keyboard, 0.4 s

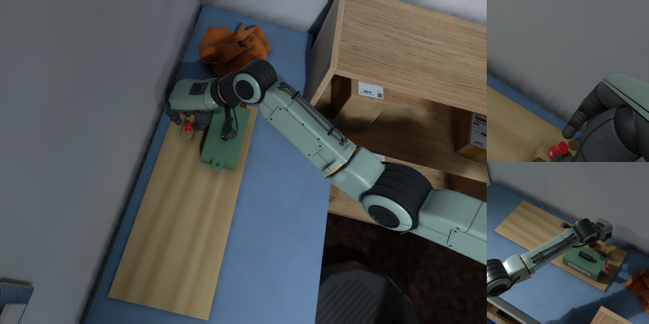R -33 767 433, -4 100 3, -95 -5 29, 14, tips 20 33 148, 20 80 150, 8 53 89, -13 48 80. Camera 1684, 13 91 40, 99 -14 0

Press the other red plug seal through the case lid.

> f8 x1
